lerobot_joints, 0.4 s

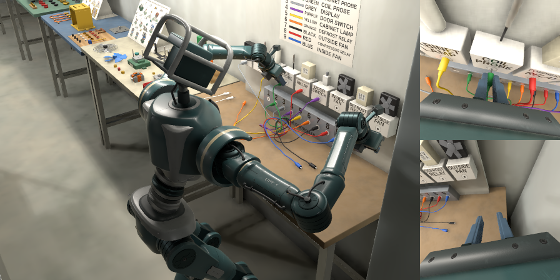R joints 98 88 -76 117 -93 67 19, 475 -379 249, 69 15 -71, 22 -98 0, 30. L joints 108 45 -102 89 -106 65 51, 634 243 199, 62 1 -79, 2 -100 0, 12. Torso joints 328. Base. Camera -543 -1132 1021, 43 73 -53, 85 -52 -4
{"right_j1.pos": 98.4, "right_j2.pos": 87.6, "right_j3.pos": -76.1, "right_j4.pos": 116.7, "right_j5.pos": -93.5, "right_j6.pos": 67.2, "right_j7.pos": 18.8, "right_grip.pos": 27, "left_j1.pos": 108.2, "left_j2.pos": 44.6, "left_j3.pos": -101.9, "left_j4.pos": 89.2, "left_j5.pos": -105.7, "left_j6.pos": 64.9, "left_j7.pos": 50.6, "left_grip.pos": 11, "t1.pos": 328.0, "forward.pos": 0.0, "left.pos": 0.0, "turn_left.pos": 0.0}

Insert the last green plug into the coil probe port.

{"right_j1.pos": 98.4, "right_j2.pos": 87.5, "right_j3.pos": -76.2, "right_j4.pos": 116.5, "right_j5.pos": -93.5, "right_j6.pos": 67.1, "right_j7.pos": 18.8, "right_grip.pos": 27, "left_j1.pos": 107.7, "left_j2.pos": 43.6, "left_j3.pos": -101.7, "left_j4.pos": 87.1, "left_j5.pos": -105.3, "left_j6.pos": 64.4, "left_j7.pos": 49.4, "left_grip.pos": 0, "t1.pos": 327.9, "forward.pos": 0.0, "left.pos": 0.0, "turn_left.pos": 0.0}
